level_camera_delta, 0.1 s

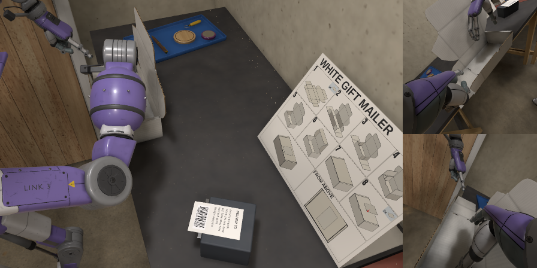R -225 658 760, -7 100 -1, -16 0 99, 96, tips 15 -12 123, 21 104 125, 4 106 126, -12 107 122. L -453 673 960, -18 98 -1, -98 -18 1, 0, tips 27 -84 87, 27 -143 97, 5 -40 64, -10 -38 59. Base. Camera 1615, 0 74 68, 100 0 0

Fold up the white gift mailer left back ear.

R501509501500500500497t500509502i500495501m500495500r500495500 L515506514500502500500t500500500i500500500m500500500r500501500 B500500500
